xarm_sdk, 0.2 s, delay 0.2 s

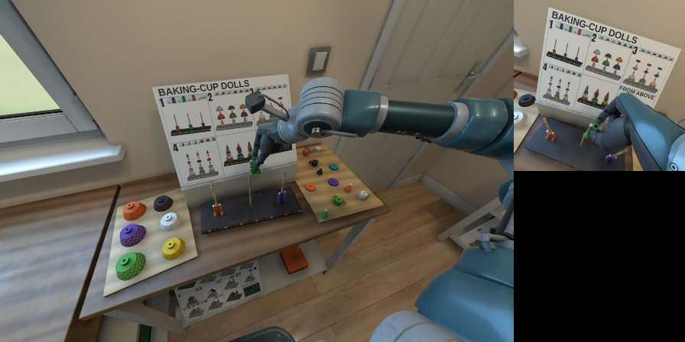R 479 -110 988, 2 37 -93, 100 -6 0, 3, tips 15 33 124, 16 57 126, 6 44 66, -10 41 59, -22 41 53. Base. Head -14 43. Camera 133 -24 1282, 71 -18 -68, -25 -97 0
arm.set_servo_cartesian([479.0, -109.8, 988.0, -179.9, -21.7, 86.4])
arm.set_gripper_position(25)
arm.move_thumb(15.1, 32.6, 124.4)
arm.move_index(15.9, 56.9, 125.8)
arm.move_middle(6.2, 44.0, 66.2)
arm.move_ring(-10.0, 41.2, 58.9)
arm.move_little(-21.7, 40.6, 53.2)
base.move(0.0, 0.0, 0.0)
head.move(-14.4, 43.1)

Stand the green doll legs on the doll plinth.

arm.set_servo_cartesian([478.3, -92.5, 976.8, -180.0, -22.2, 86.7])
arm.set_gripper_position(0)
arm.move_thumb(15.1, 39.8, 122.8)
arm.move_index(16.7, 49.6, 124.0)
arm.move_middle(6.1, 43.9, 65.9)
arm.move_ring(-10.1, 41.3, 58.8)
arm.move_little(-21.3, 40.6, 53.1)
